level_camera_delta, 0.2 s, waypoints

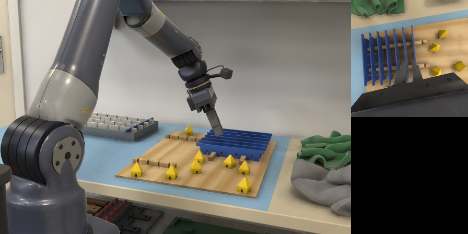R 122 296 1091, 42 91 -6, -16 0 -99, 16. Base. Camera 1171, 0 23 97, 100 -2 0

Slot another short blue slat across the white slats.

R519501483500513500500 B500500500
